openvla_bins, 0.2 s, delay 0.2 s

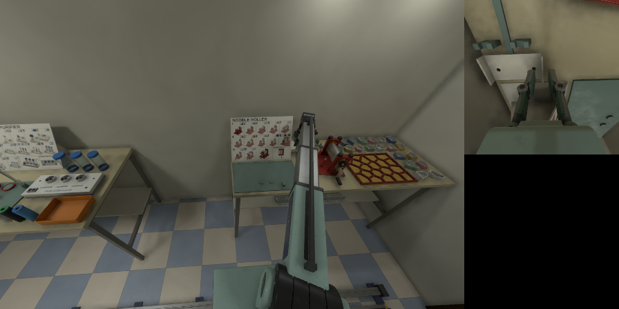R 468 -61 1125, 0 72 70, 6 69 -72, 24. Base. Camera 791, 0 -72 -69

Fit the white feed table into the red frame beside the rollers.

128 133 133 128 128 128 64 128 128 128
